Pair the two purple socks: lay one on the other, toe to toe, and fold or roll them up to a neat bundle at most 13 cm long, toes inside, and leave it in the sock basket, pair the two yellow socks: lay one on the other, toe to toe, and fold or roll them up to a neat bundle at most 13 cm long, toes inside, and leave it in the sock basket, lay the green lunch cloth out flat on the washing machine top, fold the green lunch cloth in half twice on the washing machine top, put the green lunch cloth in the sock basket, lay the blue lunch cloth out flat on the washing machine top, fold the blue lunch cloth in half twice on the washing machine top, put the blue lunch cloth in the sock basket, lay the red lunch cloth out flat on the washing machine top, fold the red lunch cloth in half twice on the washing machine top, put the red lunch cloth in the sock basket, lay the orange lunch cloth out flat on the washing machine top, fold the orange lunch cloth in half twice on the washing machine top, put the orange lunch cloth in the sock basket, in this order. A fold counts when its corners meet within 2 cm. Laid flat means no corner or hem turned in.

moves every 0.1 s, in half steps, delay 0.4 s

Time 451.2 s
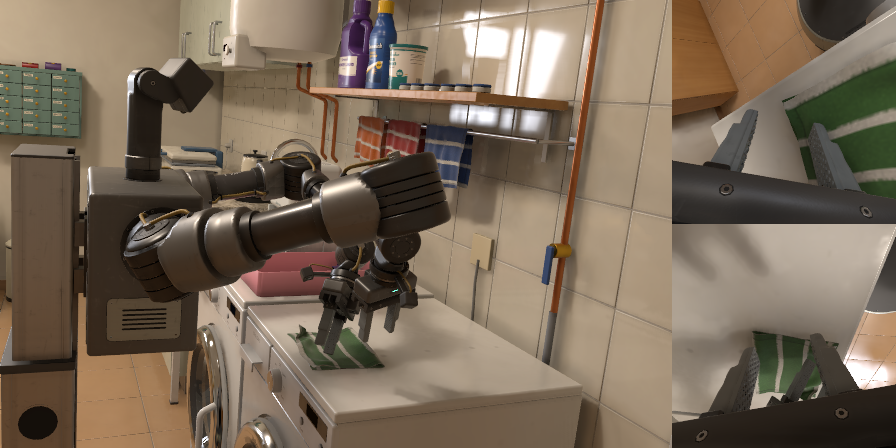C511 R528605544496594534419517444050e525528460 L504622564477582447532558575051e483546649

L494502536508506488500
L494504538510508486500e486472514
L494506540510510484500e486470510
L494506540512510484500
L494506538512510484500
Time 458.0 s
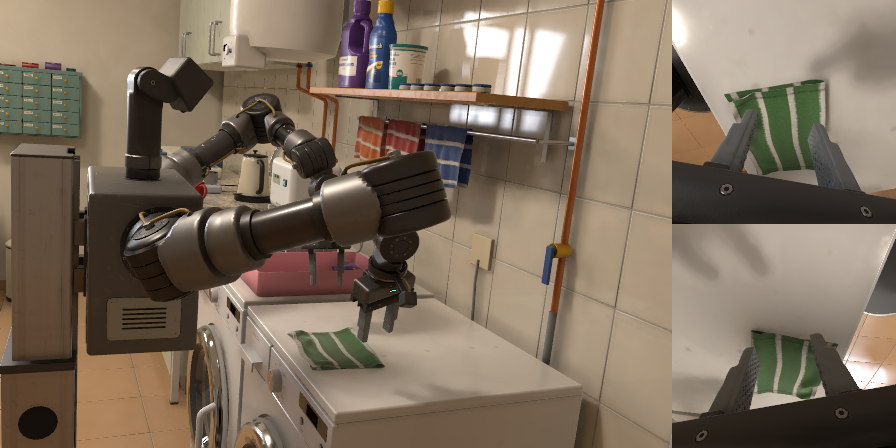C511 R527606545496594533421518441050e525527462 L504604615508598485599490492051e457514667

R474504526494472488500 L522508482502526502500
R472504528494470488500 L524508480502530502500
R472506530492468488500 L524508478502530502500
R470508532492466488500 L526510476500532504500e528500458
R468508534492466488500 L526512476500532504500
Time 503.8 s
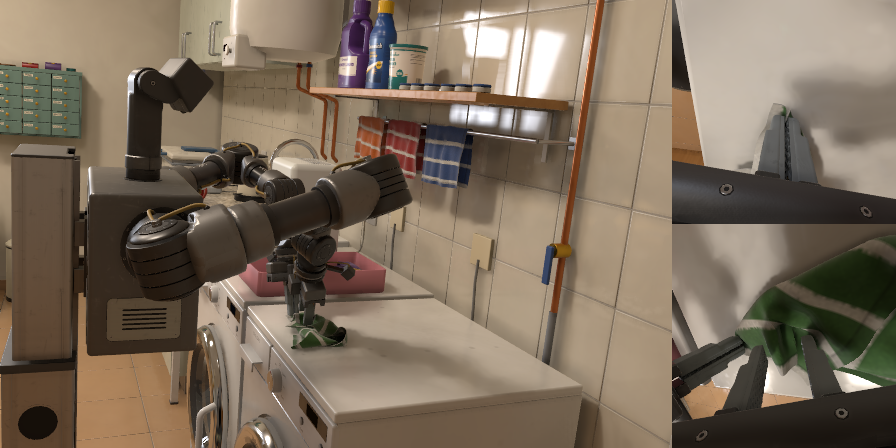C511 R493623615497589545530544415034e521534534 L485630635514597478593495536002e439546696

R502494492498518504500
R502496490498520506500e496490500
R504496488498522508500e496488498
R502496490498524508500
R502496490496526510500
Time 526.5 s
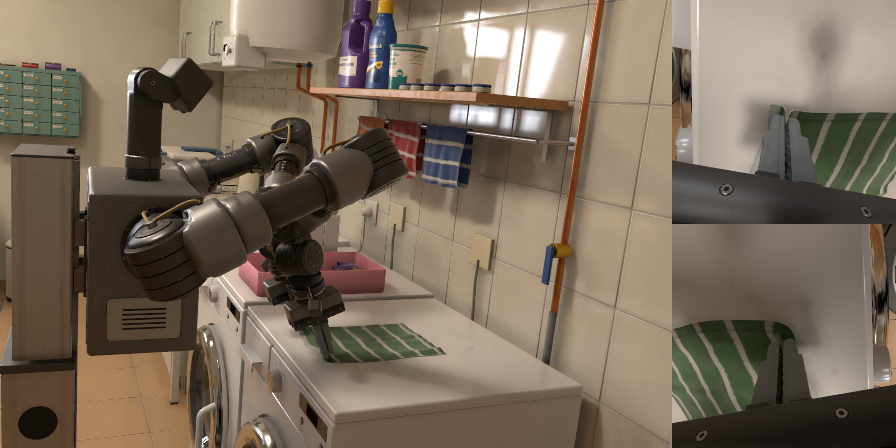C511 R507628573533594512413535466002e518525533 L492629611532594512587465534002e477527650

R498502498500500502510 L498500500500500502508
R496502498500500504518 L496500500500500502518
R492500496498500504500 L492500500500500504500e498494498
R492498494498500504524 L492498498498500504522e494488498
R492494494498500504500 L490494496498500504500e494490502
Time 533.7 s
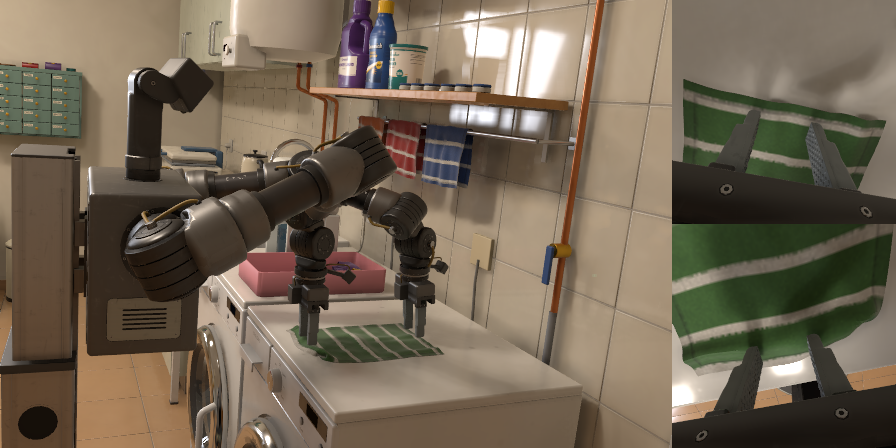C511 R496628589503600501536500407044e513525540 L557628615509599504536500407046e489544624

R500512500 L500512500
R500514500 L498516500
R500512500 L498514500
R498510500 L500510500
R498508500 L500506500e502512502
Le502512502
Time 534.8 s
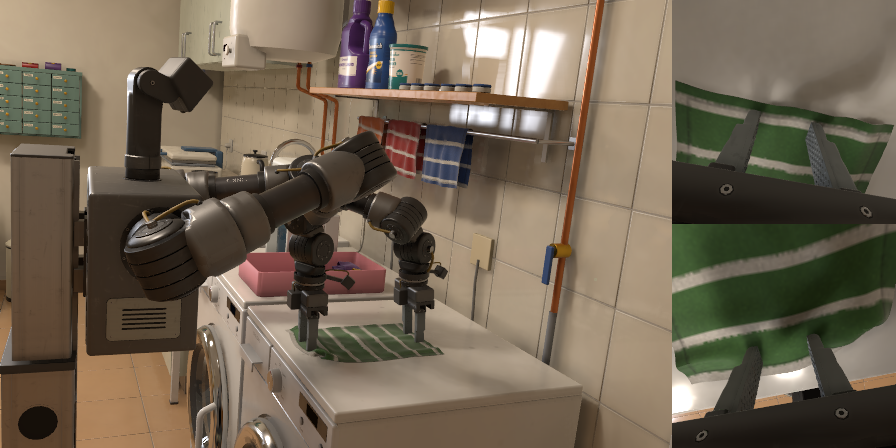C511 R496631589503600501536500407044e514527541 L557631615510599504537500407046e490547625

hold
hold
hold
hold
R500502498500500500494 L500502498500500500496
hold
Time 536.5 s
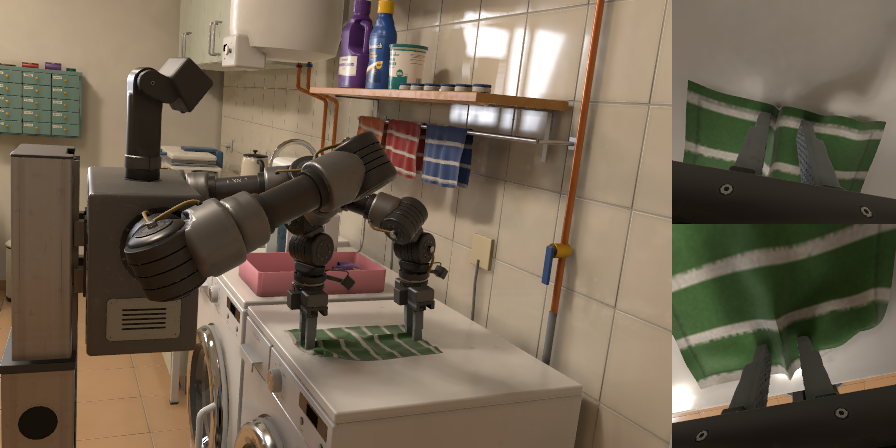C511 R496631589503600502536500407022e514527541 L557631615510599504537500407022e490547624

hold
L500502500500500500500
hold
R500502500500500500495 L500502500500500500495
hold
hold
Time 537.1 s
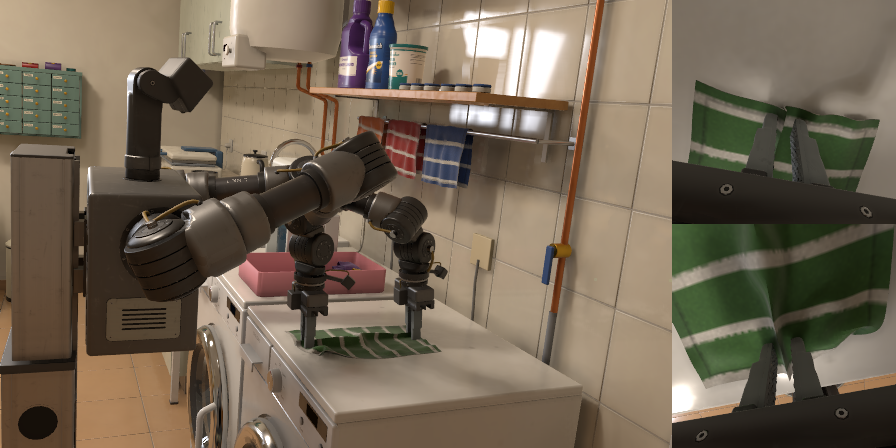C511 R496631589503600502536500407015e514527541 L557631615510599504537500407015e490547625

hold
R500502500500500500497 L500502498500500500497
hold
hold
L502502500
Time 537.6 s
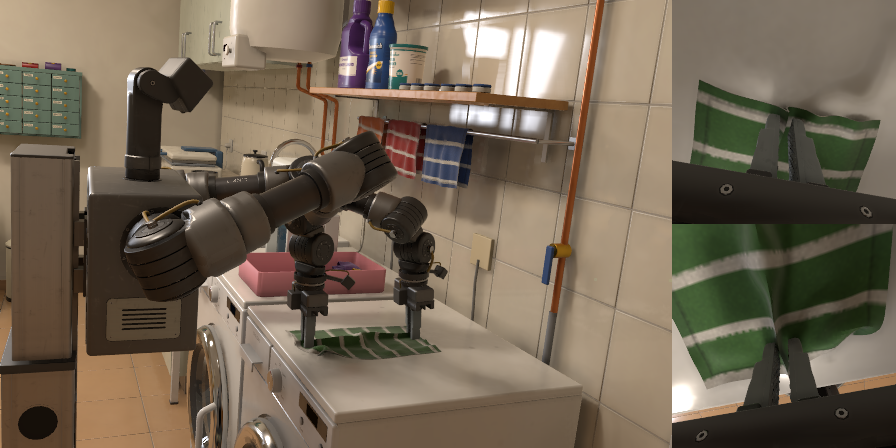C511 R496631589503600502536500407010e514527541 L557631615510599504537500407011e490547625

R500502500500500500495 L502502500500500500495
hold
hold
hold
hold
hold
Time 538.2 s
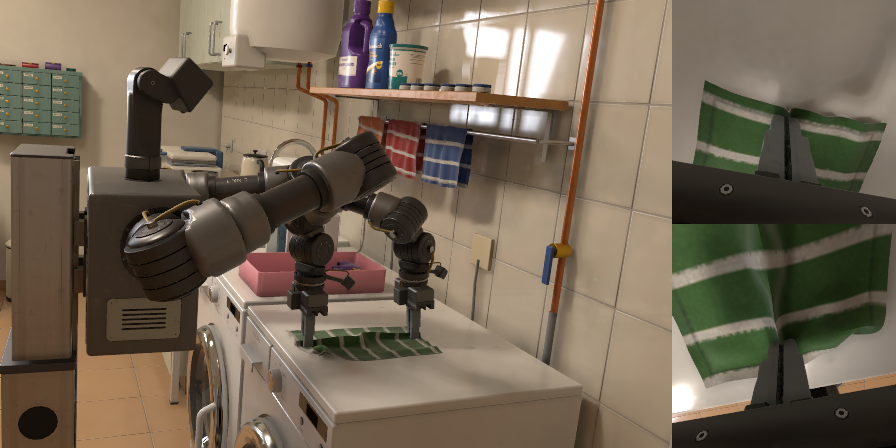C511 R496631589503600502536500407002e514527541 L557631615510599504537500407003e490547625

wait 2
L500500500500500500510
L500498498
L502496498
L502494498500500500516
L502496496
L502498494500500500508
L502500494
L502500494500500500508
L502500494
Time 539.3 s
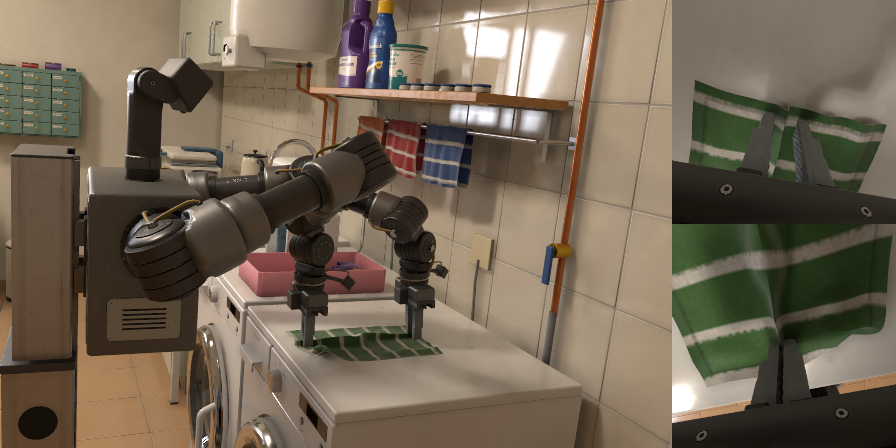C511 R496631589503600502536500407002e514527541 L557630615510599504537500407020e490547624

L502500496
hold
hold
L500502500
L500504500
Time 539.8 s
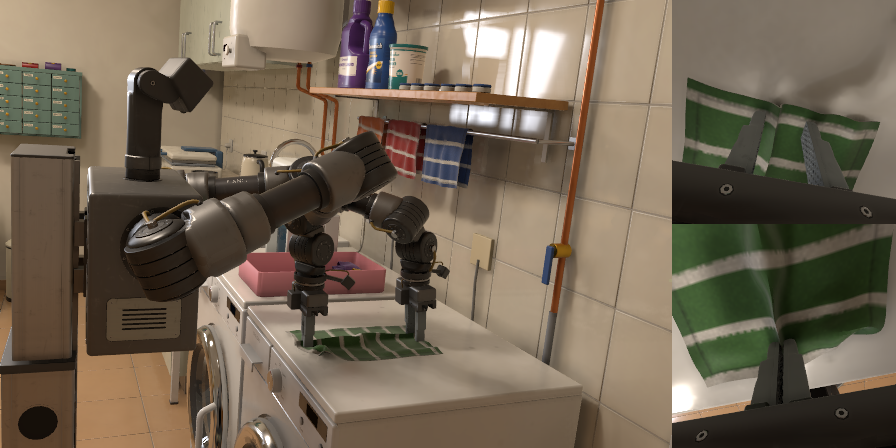C511 R496631589503600502536500407002e514527541 L558630613509599504537500407036e490547622

L500506500
L500506502
L500504502
hold
L500504500500500500490
L500504500500500500490
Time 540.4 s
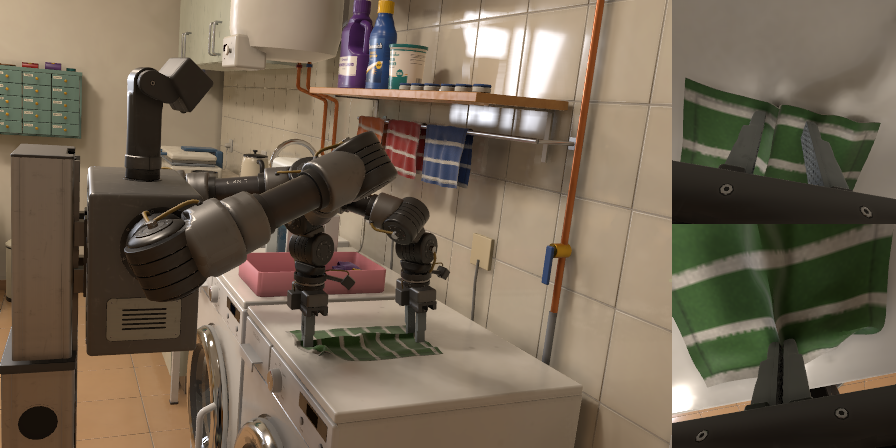C511 R496631589503600502536500407002e514527541 L558631613509599504537500407036e490548622

L500504500500500500490
L500504500500500500497
L500504500500500500497
hold
hold
hold
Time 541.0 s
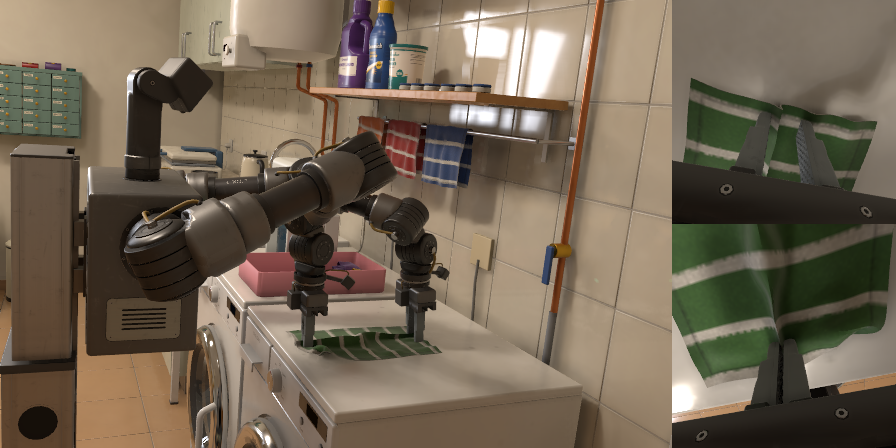C511 R496631589503600502536500407002e514527541 L558631613510599504537500407028e490548622

L500504500500500500492
hold
hold
hold
L500504500500500500495
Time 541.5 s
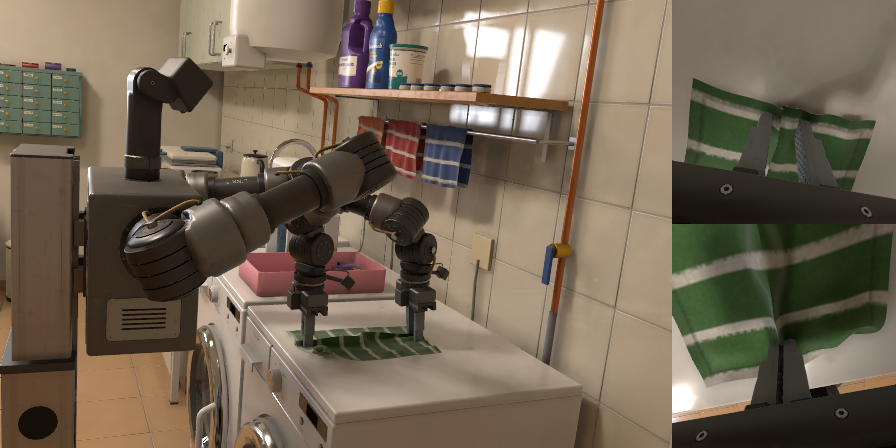C511 R496631589503600502536500407002e514527541 L557631613510599504537500407017e490548622

hold
hold
L500504500500500500496
hold
L500504500500500500503
L500504500498500502495
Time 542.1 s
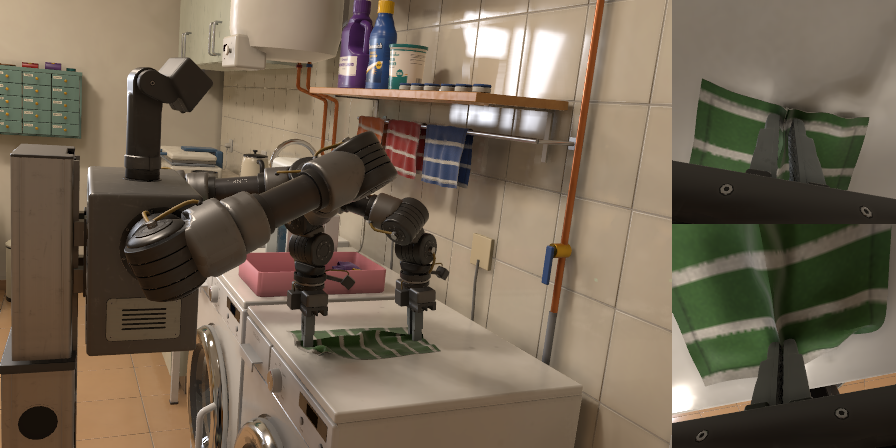C511 R496631589503600502536500407002e514527541 L557631613510599504537500407011e490547623

hold
L502504500500500500500
hold
L500504500
hold
hold
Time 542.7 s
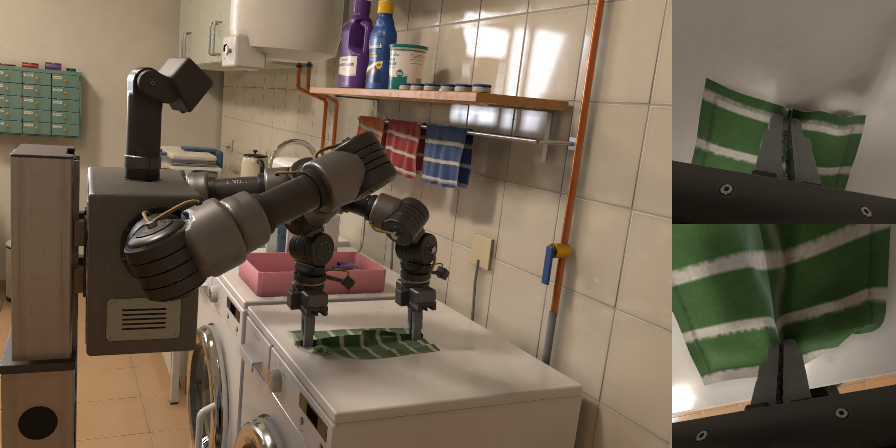C511 R496631589503600502536500407002e514527541 L557631613509600503537500407006e490548622

hold
R500500500 L500500500
R500494498 L500496500
R500488498 L502490500500500498500
R498480498 L500484500502500496500
R496474498 L500478498502500496500
R498472498 L500476498502500496500
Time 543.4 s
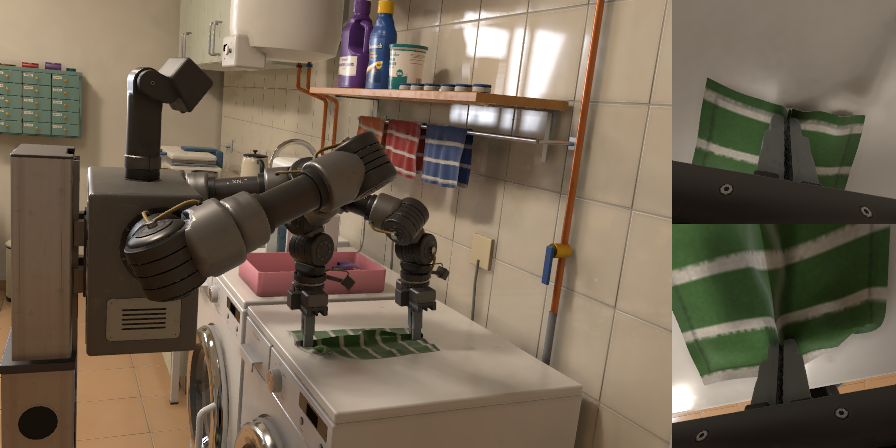C511 R496631589503600502536500407002e514527541 L557631613510599504536500407004e490547622

R500472498 L500474498502500496500
R500474500 L500476500502500496500
R500474498 L502476500502500496500
R500472498 L502476498502500494500
R500472496 L500476496502500494500
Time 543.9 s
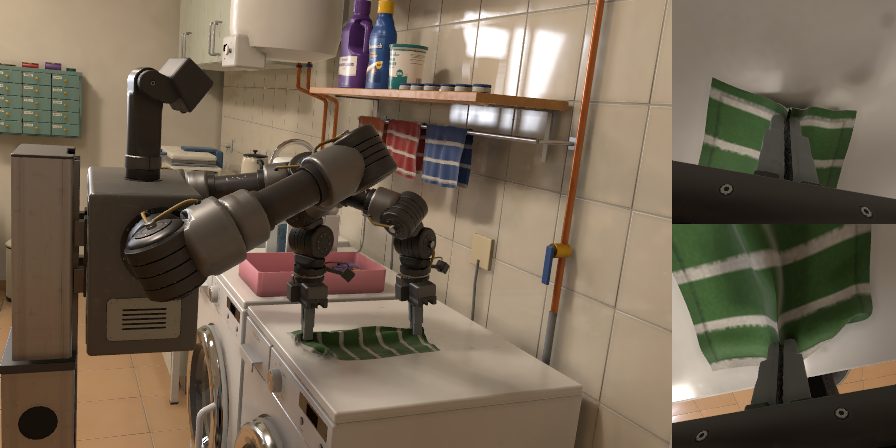C511 R495625589503600502536500407002e513522538 L558626613513599505536500407004e489543624

R500470496 L500474494502500494500
R502470494 L502472494502500494500
R502470492 L504474492502500494500
R504472490e492476486 L502476492502500494500
R504472492 L502476492502500494500
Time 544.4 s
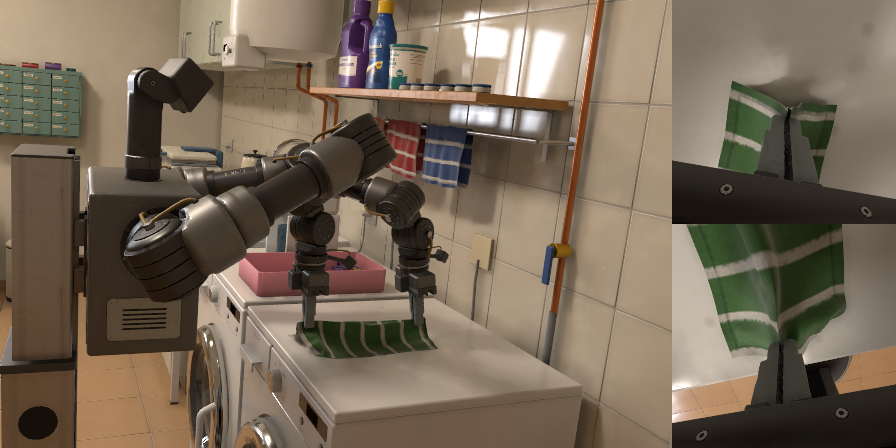C511 R495618588503600502536500407002e512518536 L558620613517598507536500407004e488538627

R502476492 L504476492502500494500
R502478492 L504480492502500496500
R504480490 L504482490502500496500
R506480488 L504482488
R506482486 L506484486500500496500
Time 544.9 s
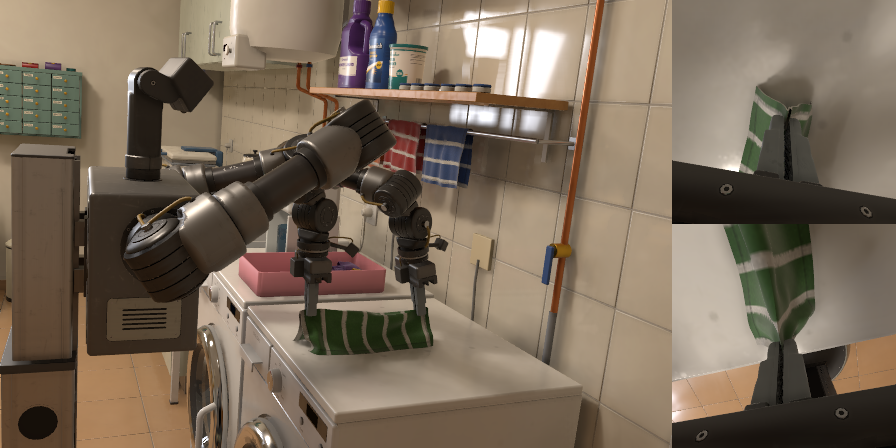C511 R496611586503600502536500407002e511512532 L559613611523597509536500407004e486534627

R506482486 L506484486
R504484486 L506486486502500498500
R504486488 L504488486502500498500
R504490490 L504492490
R502494494 L502494494
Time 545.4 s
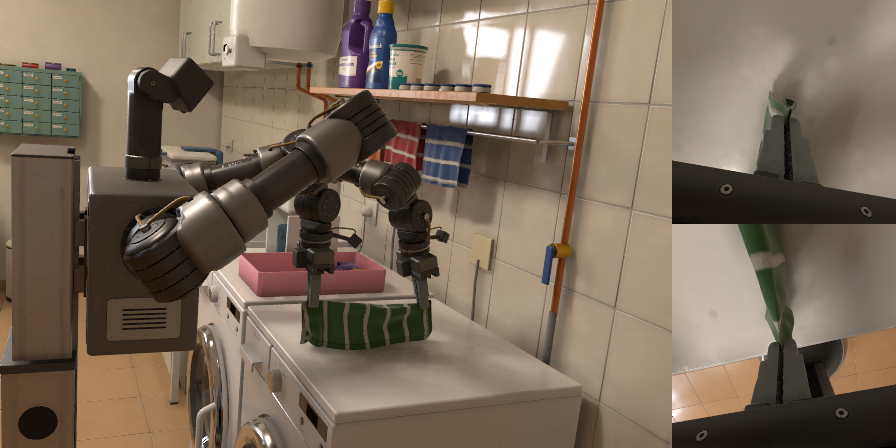C511 R497606583503600502536500407002e511509527 L560609608526596510536500407004e486531625

R500496496
L500498498
R500500500
hold
hold
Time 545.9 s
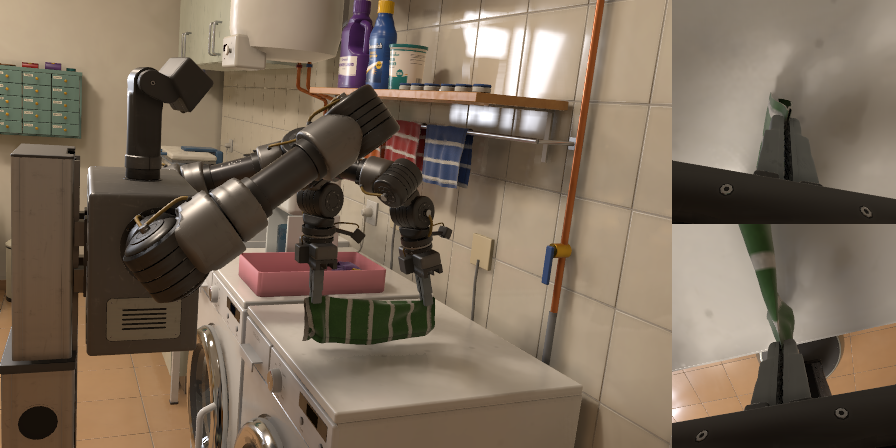C511 R498603581503600502536500407002e511508525 L561607605527596510536500407004e486531622

hold
hold
hold
hold
hold
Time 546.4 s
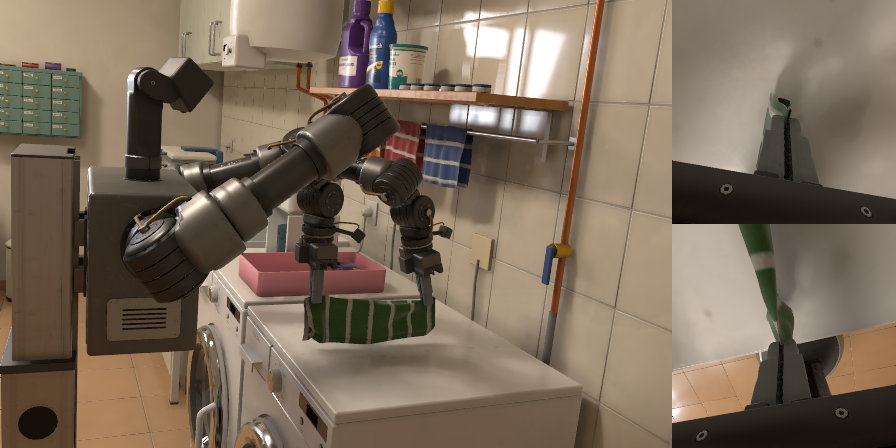C511 R498603581503600501536500407002e511508524 L561607605527596510536500407004e486531622

R498498504 L498498506
R496496510 L496496510
R492492520 L492492518
R490490526 L488488526
R486490532 L486486534
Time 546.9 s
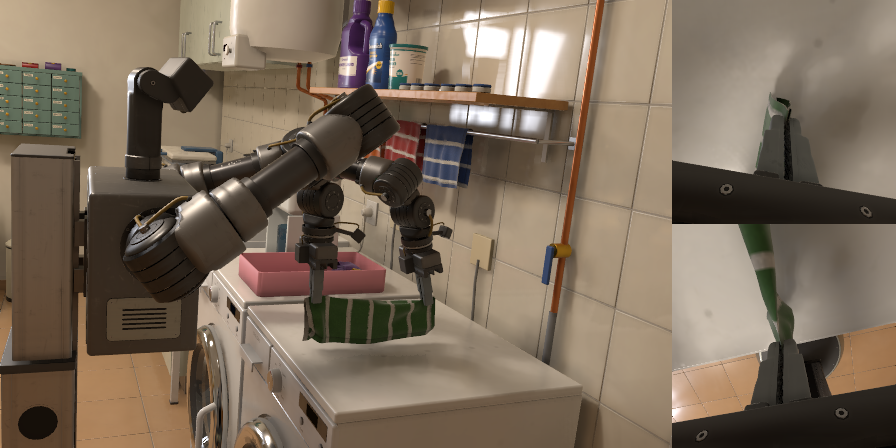C511 R498603581503600501536500407002e511508524 L561607605527596510536500407004e486531622

R484490536 L486486538
R484488540 L484486538500500502500
R484490540 L484488538
R484492538 L484490538
R486494536 L486494536498500502500
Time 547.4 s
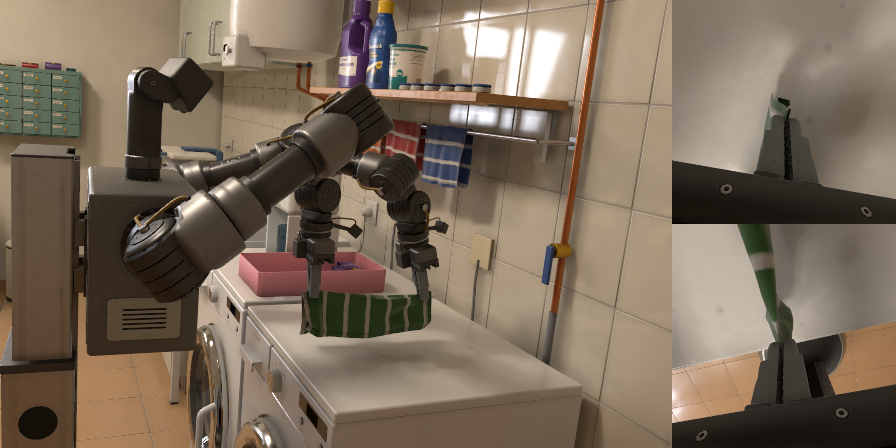C511 R496601587503600501536500407002e508507530 L559604611527596510536500407004e484528629

R488498534 L486496534
R488500532e480500526 L486500532
R488502532502500502500e482502524 L486502534
R486502534504500502500 L486504532500500502500
R486504532506500502500 L486506532
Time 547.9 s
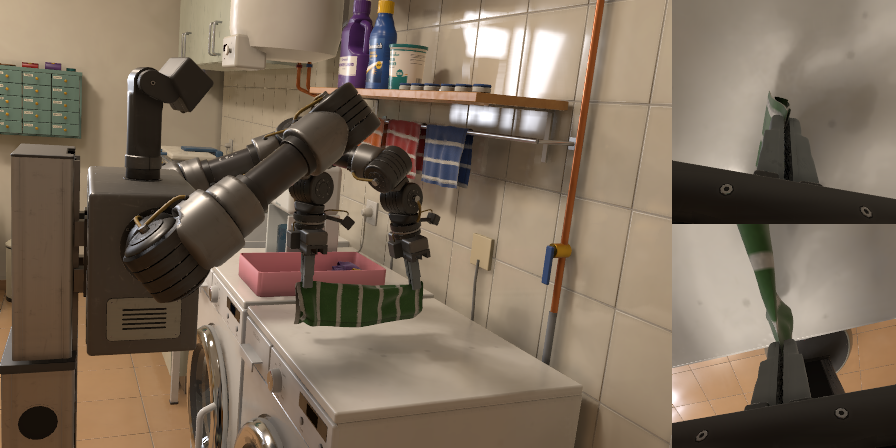C511 R493599596503600501536500407002e504507537 L555602620526596510536500407004e481525636

R488504528 L488506528
R492504522504500502500 L492506522
R494504516506500502500 L494508514500500502500
R496508506506500502500 L498510506
R500510498506500502500 L500512498
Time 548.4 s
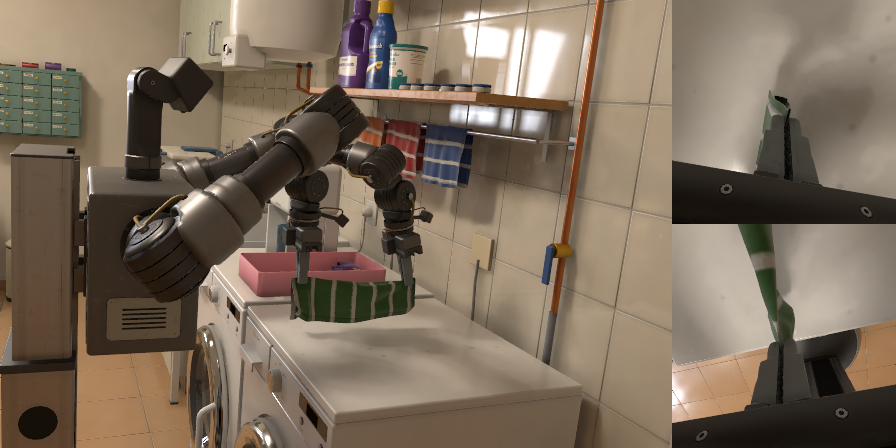C511 R489600605502600504536503407002e499509544 L551603629524597509536500407004e478525645

R502514494506500502500 L502516494
R502516494506500502500 L502518492
R502520490506500502500 L502520492498500502500
R504522490506500502500 L504522490
R506522488506500502500 L504524490
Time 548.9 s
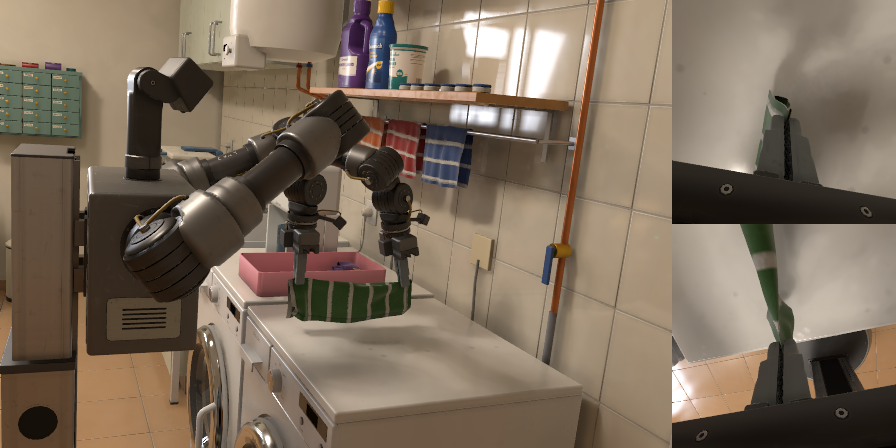C511 R488602607501600507536507407002e501511544 L551605632524597509536500407004e478526647

R504522488506500504500 L504522488
R504520486506500504500 L504520488
R504520486506500502500 L506520486500500502500e510508482
R506522484508500502500 L506520484
R508522480508500502500 L506520484500500502500
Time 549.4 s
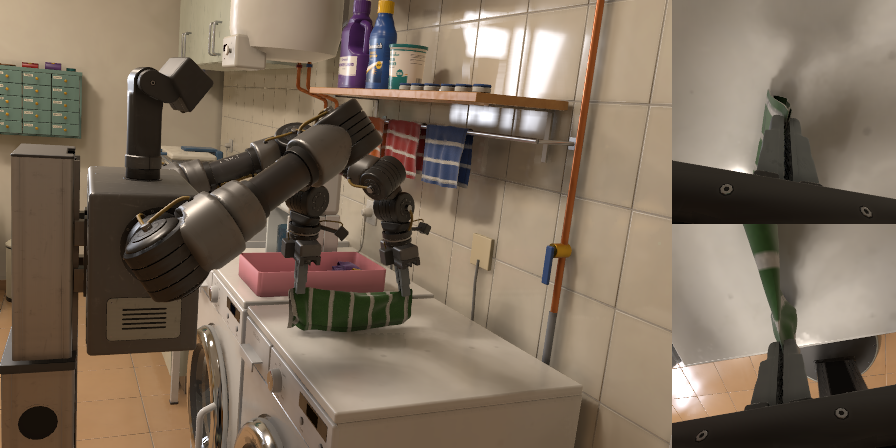C511 R489607605499599513536513407002e508515539 L551611629522597509536500407004e480530645

R508524478508500504500 L506520482502500502500
R508524478508500504500 L508520482502500504500
R508524478508500504500 L508520482
R508524478508500502500 L506522482502500502500
R508522478508500502500 L506520482502500502500
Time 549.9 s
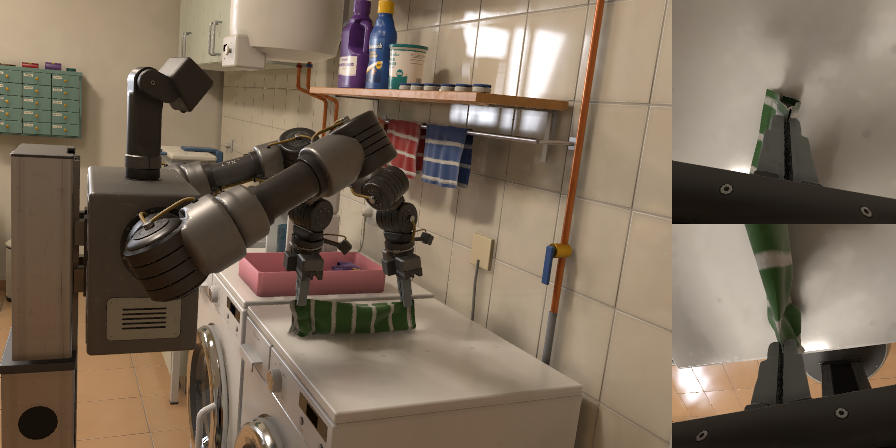C511 R490612601497598519535519408002e513518535 L553615626521597509536500407004e482532642

R508522480506500502500 L506518482502500502500
R508522478508500504500 L506516482502500502500
R508524476508500504500e522520468 L508518480504500502500
R510524474510500504500 L508518480504500504500
R510524474510500504500 L508518480504500504500
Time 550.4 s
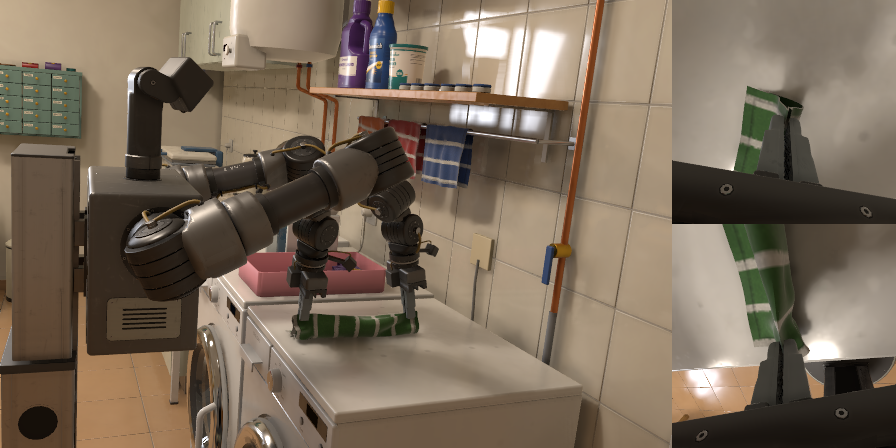C511 R493619595494596526535526410002e522525526 L555621621519598510536503407004e486537634

R510524474510500504500 L508518480504500502500
R510522476508500504500 L508518480504500502500
R508520478508500504500 L506514482504500502500
R506518482508500502500 L504512484504500502500
R504514486 L504510490504500502500
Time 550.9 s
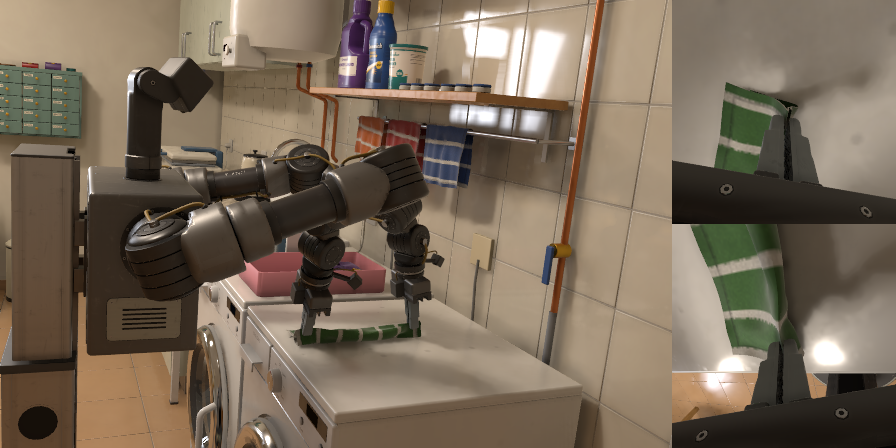C511 R495625589491594533534534412002e528532516 L557626616516598513536506407004e489542625

R504508490502500502500 L502506494
R502504496502500502500
L500502500
L500500500
hold
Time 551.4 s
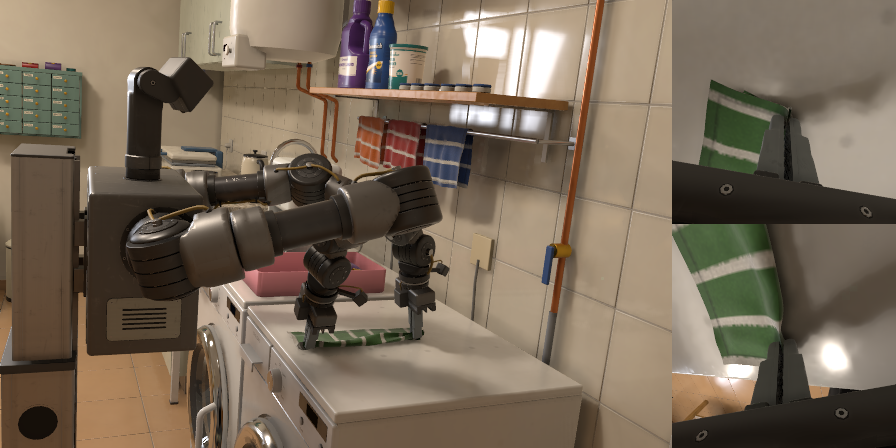C511 R497629584489592539533540414002e531537510 L558629612514598516536510407004e490545619

hold
R500496504 L498496504
R498492508498500498500 L498492506498500500500
R494484514496500498500 L496486512496500498500
R492478518494498498500 L494480514496500498500
R490472522494500498500 L492474518494500496500
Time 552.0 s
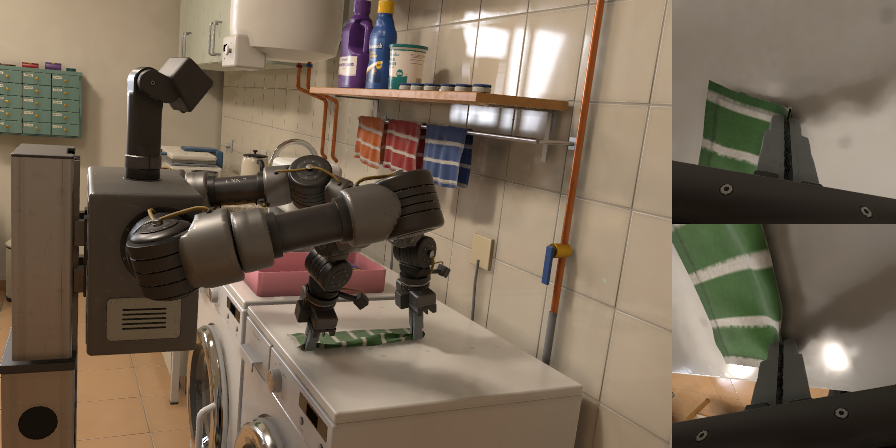C511 R497630584488591539533541415002e532538509 L558629612514598516536510407004e490546618

R490470522494500498500 L492474518494500496500
R490470524494500498500 L492472522
R490470524 L490472520496500498500
R490470524496500498500 L492472520496500498500
R490468524e476468524 L492472520496500496500
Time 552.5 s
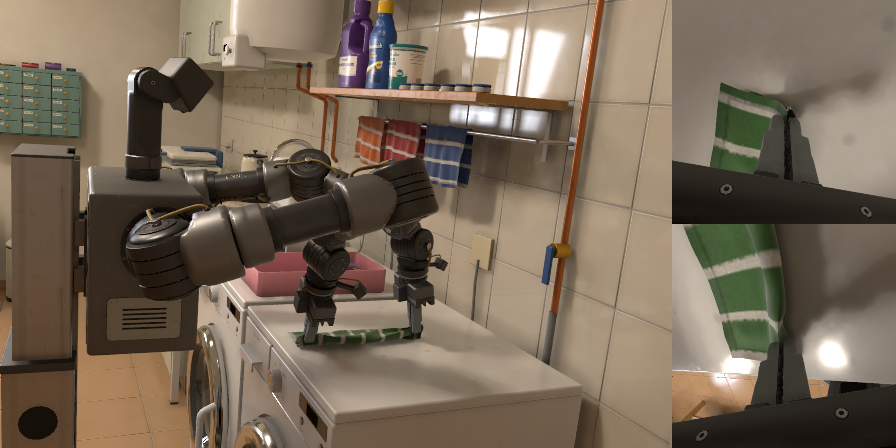C511 R496625588490593536533537413002e528531515 L557625615516598513536506407004e488541627

R490468526498500498500 L490470520
R490466526498500498500 L490468522
R488464528 L492468522498500498500
R488464528498500500500 L492470522
R488466528 L490468524500500496500
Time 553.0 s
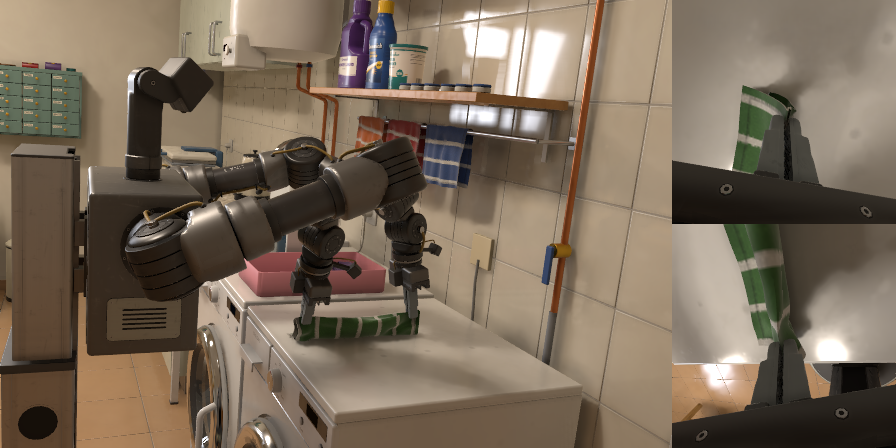C511 R493618593491594532534533412002e524526520 L555619620518598510536503407004e486536634

R488468530498500500500 L488470524
R488470530 L490472526500500498500
R488472528 L490472526
R488472530 L490476528500498498500
R488474532 L488476530
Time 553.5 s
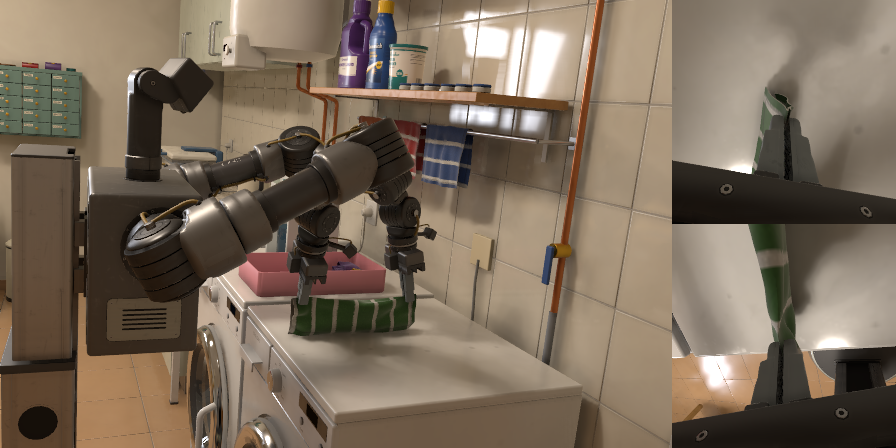C511 R490608601492595531534532411002e518518527 L553610626521597509536501407004e481529642

R486476536502500500500 L486476534500500498500
R486476538504500500500 L486476538
R486478536504500502500 L488480536
R488482530504500502500 L490482532500500498500
R490486522 L492488524
